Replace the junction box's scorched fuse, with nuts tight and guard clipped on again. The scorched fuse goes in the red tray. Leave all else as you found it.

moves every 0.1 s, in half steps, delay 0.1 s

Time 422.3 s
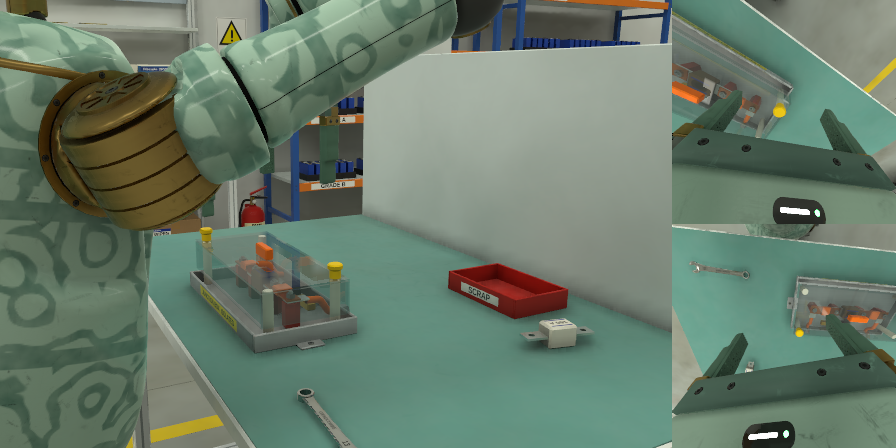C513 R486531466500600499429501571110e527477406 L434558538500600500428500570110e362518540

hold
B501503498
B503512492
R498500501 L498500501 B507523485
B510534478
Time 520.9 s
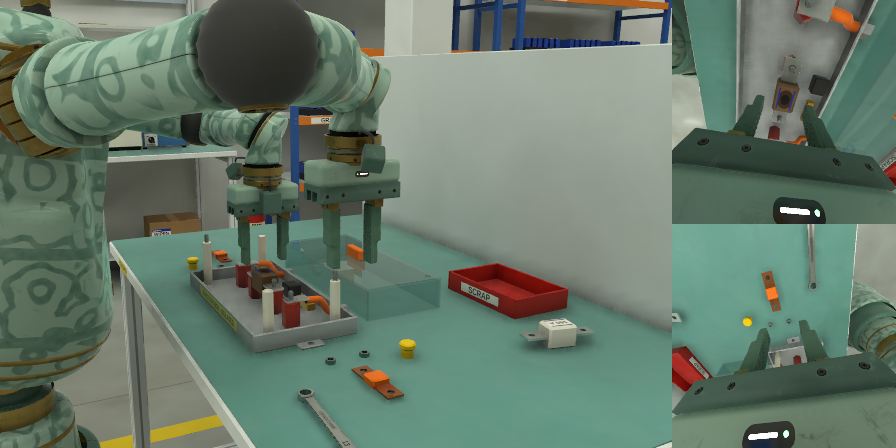C513 R505556448501600500411501454042e485493378 L469575516500600500589500546054e431521578

hold
hold
L499512502
L499526502
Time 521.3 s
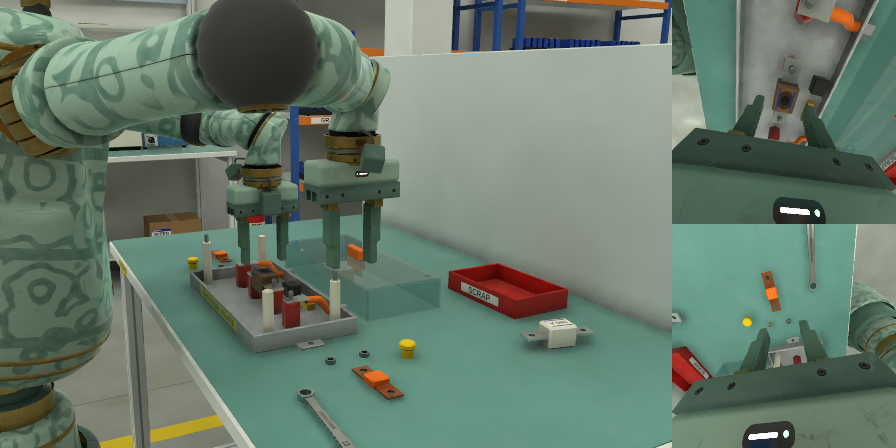C513 R505556447501600500411501454042e485493378 L469575516500600500589500546054e431521578

L499528502
L499526502
L498524499
L500520500
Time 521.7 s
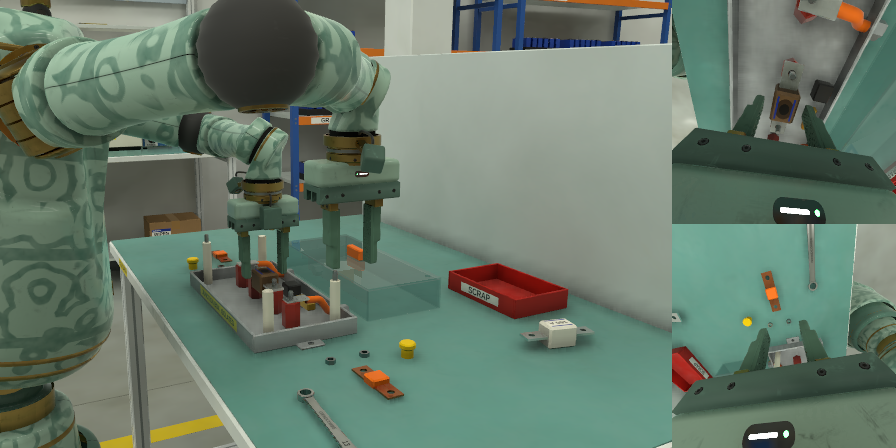C513 R505556448501600500411501454042e485493378 L469582516500600500589500546054e430526577

L500514500
L500510500
hold
hold
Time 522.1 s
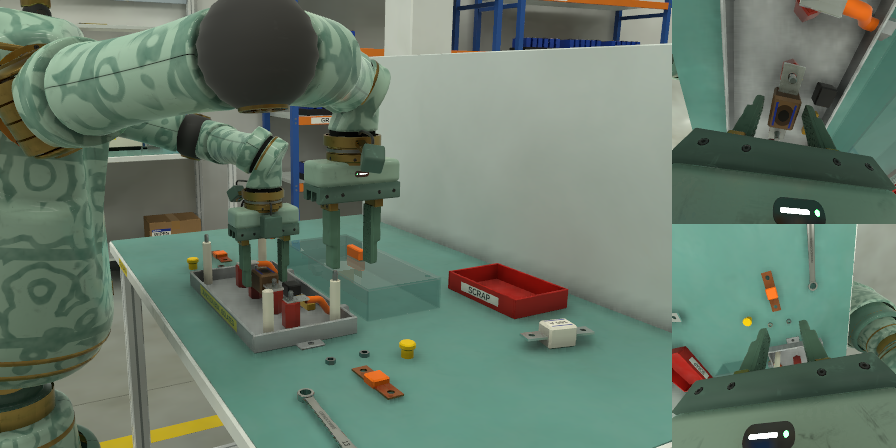C513 R505556448501600500411501454042e485493378 L469585516500600500589500546054e429528577

L498498499500500500460
L498498499500500500460
L500498500500500500460
L500500500500500500490
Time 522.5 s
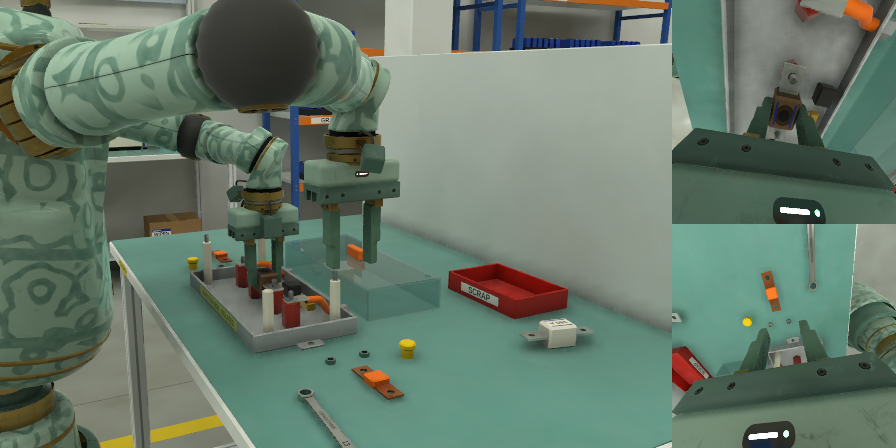C513 R505556448501600500411501454042e485493378 L469585516500600500589500546033e429528577

L500498500500500500490
L500492500500500500490
L500482500
L498474499
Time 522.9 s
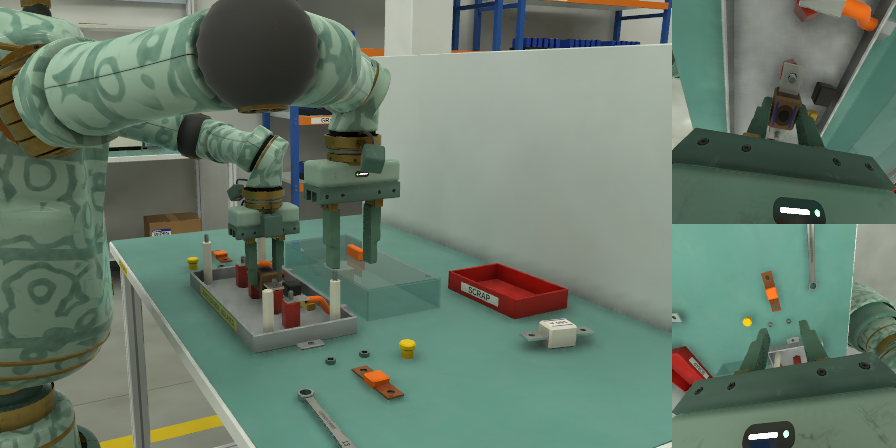C513 R505556448501600500411501454042e485494378 L469584516500600500589500546033e429528577

L498468499
L500444500e507466504
L501422502
L499418502
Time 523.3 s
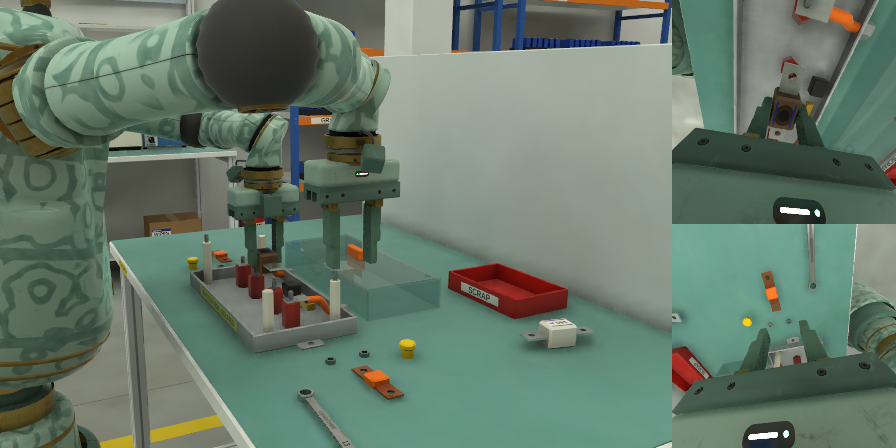C513 R505556448501600500411501454042e485493378 L469574516500600499589500546033e431522578

L498426501
L498450499
L498474499
L498488499
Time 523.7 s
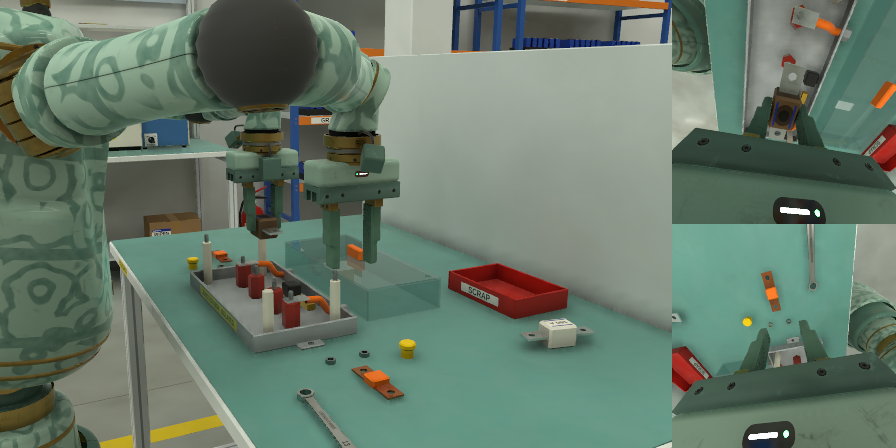C513 R505556447501600500411501454042e485493378 L469560517500600500589500546033e432511579

hold
hold
hold
B501500499
B503499497
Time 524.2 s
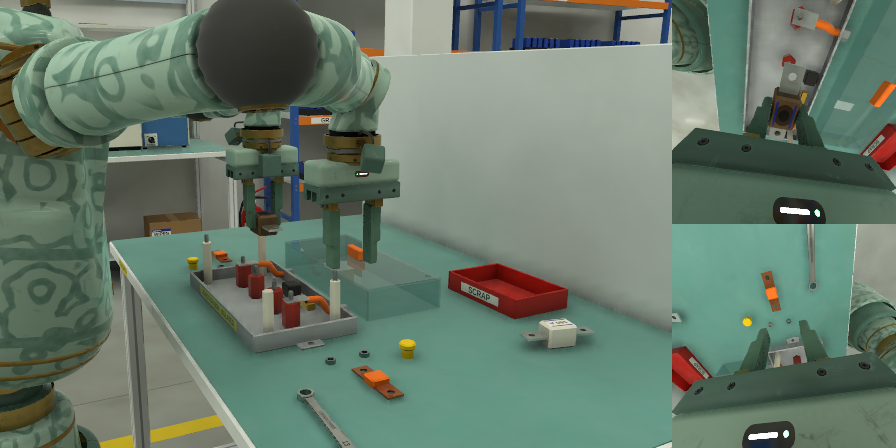C513 R505556447501600500411501454042e485493378 L469560517500600500589500546033e432509579

B506497494
B509494491
B513492489
B516491486
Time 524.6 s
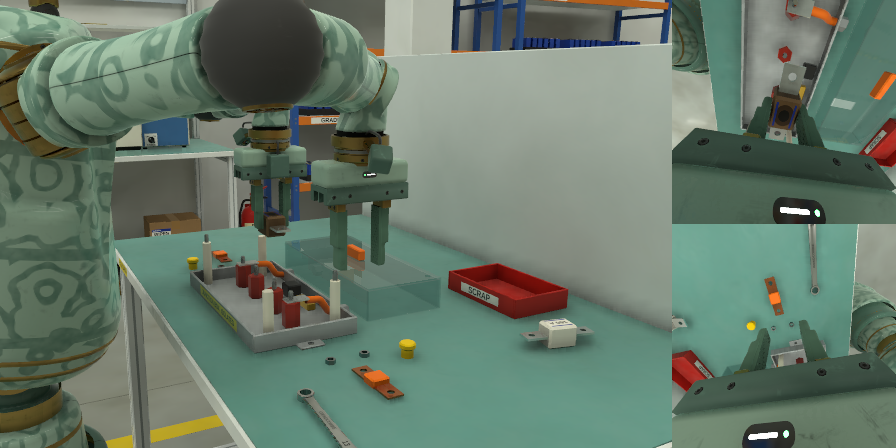C513 R509556444501600500410501457042e487493375 L474560514500600500590500544033e440509577

B518490483
B519488481
L500498500 B521487479
B523486478
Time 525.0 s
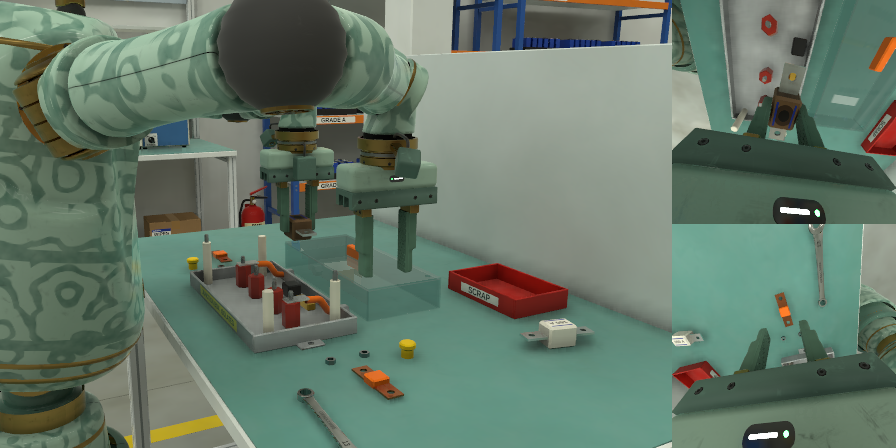C513 R516556437501600500408501461042e490493371 L485560509500600499592500539033e451509574

B525485477
B525485477
B525485476
B525485476
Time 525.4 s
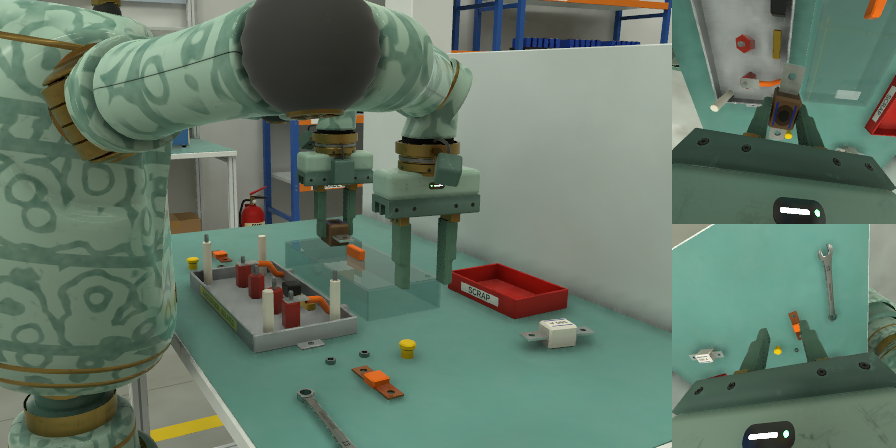C513 R526556426501600500405501468042e496493362 L500560500500600500595500533033e471509568

B524485477
B523486479
B522487480
B520488481
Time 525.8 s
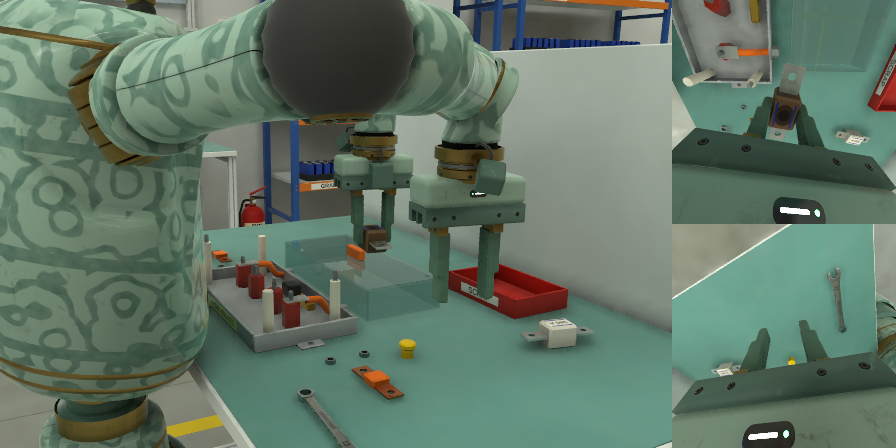C513 R536556414501600500403501475042e501493351 L516560489500600500597500525033e494509558

B518489483
B515491486
B512493489
B509495491
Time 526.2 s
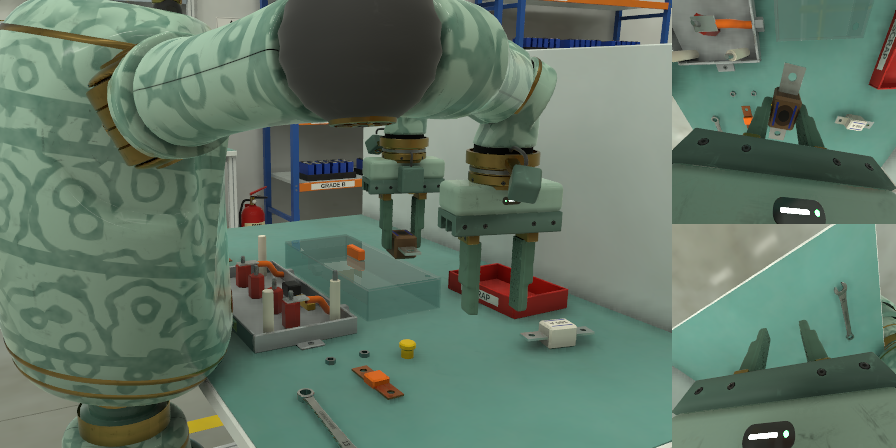C513 R541556407501600500402501479042e503493346 L524560483500600500598500521033e504509554

B506496494
hold
hold
hold
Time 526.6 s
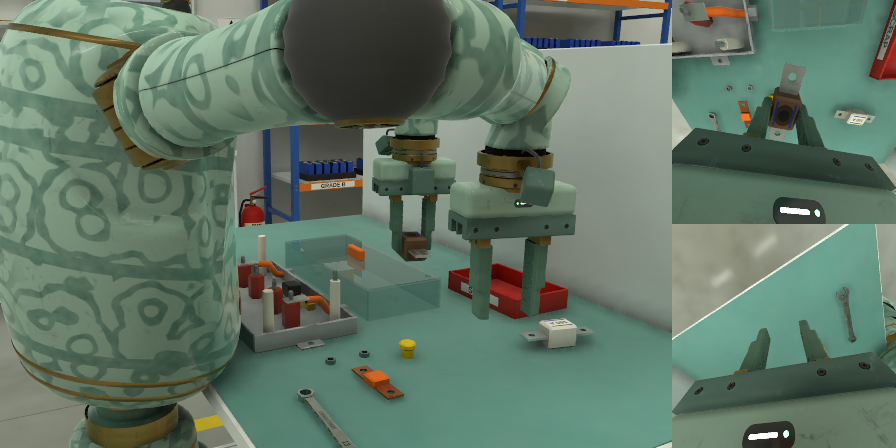C513 R542556404501600500402501481042e504493344 L527560481500600500598500520033e508509551

hold
hold
hold
hold
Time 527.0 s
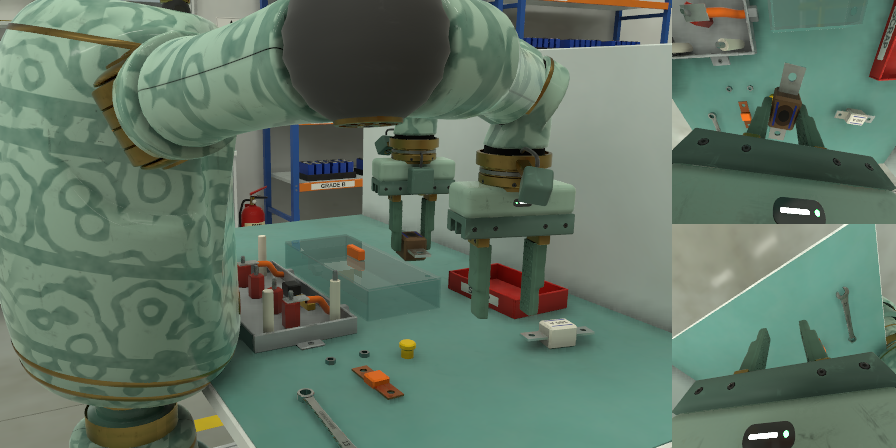C513 R542556405501600500402501481042e504493344 L527560481500600500598500520033e508509551

R511502521500512500512 L511500513500498500500
R525504546500528500500 L526502527500496500500
R540506577500544500500 L546504547500492500500
R551508598500556500500 L561506559500490500500
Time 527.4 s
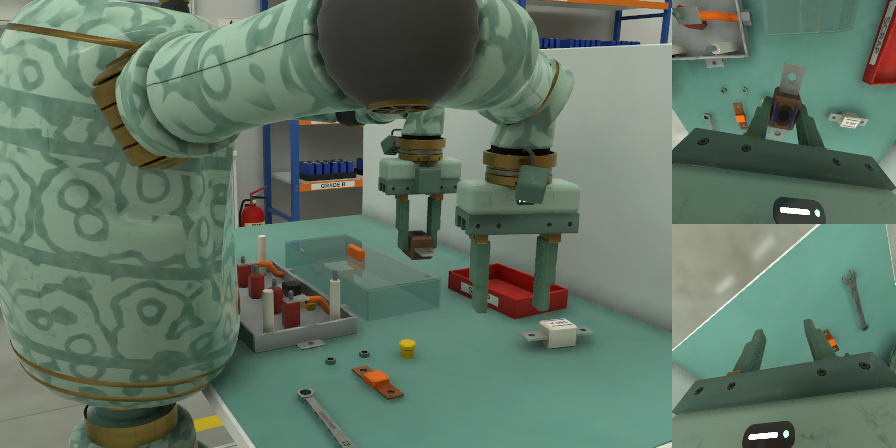C513 R547557414501600499400501501054e513490352 L532560487500600500597500523033e507510554

R557510606500562500500 L567508567501488498500
R559512606502564499500 L569508570501488498500
R557514606502564499500 L567508569501488498500
R557516606502564499500 L567506569501488498500
